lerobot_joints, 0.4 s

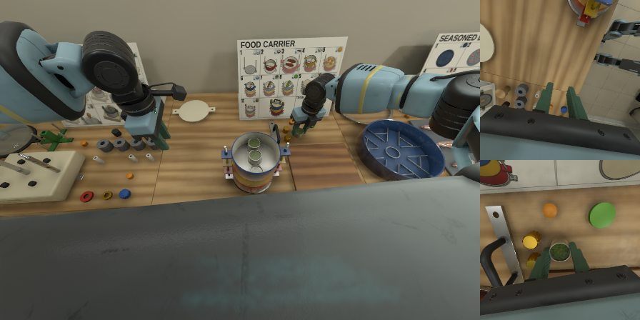R joints 106 39 -113 74 94 -64 27, 565 -304 26, 0 0 -100, 14 -99 0, 37. L joints 114 43 -93 115 93 -88 -18, 432 173 202, 0 -1 -100, -100 0 0, 27. Torso joints 459. Base. Head -6 60. Camera 147 -7 559, 49 -5 -87, -10 -99 0
{"right_j1.pos": 105.8, "right_j2.pos": 38.6, "right_j3.pos": -113.4, "right_j4.pos": 73.9, "right_j5.pos": 94.4, "right_j6.pos": -64.3, "right_j7.pos": 26.9, "right_grip.pos": 33, "left_j1.pos": 114.2, "left_j2.pos": 43.1, "left_j3.pos": -92.8, "left_j4.pos": 115.1, "left_j5.pos": 93.0, "left_j6.pos": -88.4, "left_j7.pos": -18.2, "left_grip.pos": 25, "t1.pos": 459.3, "forward.pos": 0.0, "left.pos": 0.0, "turn_left.pos": 0.0, "pan.pos": -5.8, "tilt.pos": 60.2}

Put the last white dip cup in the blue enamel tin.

{"right_j1.pos": 109.2, "right_j2.pos": 39.6, "right_j3.pos": -114.3, "right_j4.pos": 76.4, "right_j5.pos": 95.6, "right_j6.pos": -66.0, "right_j7.pos": 27.7, "right_grip.pos": 29, "left_j1.pos": 114.1, "left_j2.pos": 43.1, "left_j3.pos": -92.8, "left_j4.pos": 115.1, "left_j5.pos": 93.0, "left_j6.pos": -88.4, "left_j7.pos": -18.2, "left_grip.pos": 25, "t1.pos": 459.4, "forward.pos": 0.0, "left.pos": 0.2, "turn_left.pos": 0.0, "pan.pos": -5.7, "tilt.pos": 60.2}
